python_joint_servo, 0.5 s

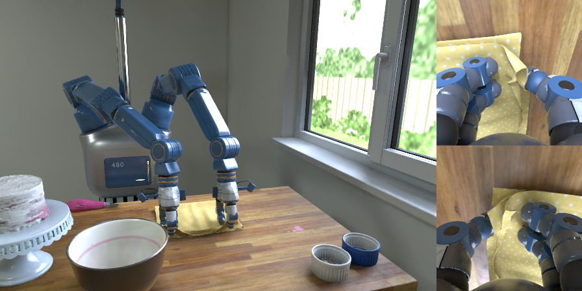R joints -18 96 16 34 -49 55 -135, 619 119 32, 21 0 -98, -98 0 -21, 21, tips 0 -23 116, 16 21 117, -15 21 117. L joints -1 73 -35 65 29 33 149, 624 296 32, 21 0 -98, 98 -1 21, 21, tips 0 23 117, 15 -21 118, -15 -20 118. Torso joints 351. Camera 1453 34 469, -94 26 -23, 26 96 1
right.servo_j([-0.319, 1.676, 0.275, 0.585, -0.859, 0.956, -2.357])
right.gripper.move(0.021)
right.move_thumb(0.000, -0.023, 0.116)
right.move_index(0.016, 0.021, 0.117)
right.move_middle(-0.015, 0.021, 0.117)
left.servo_j([-0.020, 1.273, -0.611, 1.136, 0.498, 0.570, 2.603])
left.gripper.move(0.021)
left.move_thumb(0.000, 0.023, 0.117)
left.move_index(0.015, -0.021, 0.118)
left.move_middle(-0.015, -0.020, 0.118)
torso.move(0.351)

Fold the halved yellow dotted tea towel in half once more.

right.servo_j([-0.329, 1.699, 0.257, 0.528, -0.879, 0.923, -2.358])
right.gripper.move(0.026)
right.move_thumb(0.000, -0.025, 0.116)
right.move_index(0.016, 0.023, 0.117)
right.move_middle(-0.015, 0.024, 0.117)
left.servo_j([-0.006, 1.328, -0.634, 1.001, 0.491, 0.649, 2.650])
left.gripper.move(0.026)
left.move_thumb(0.000, 0.025, 0.116)
left.move_index(0.015, -0.024, 0.117)
left.move_middle(-0.016, -0.024, 0.118)
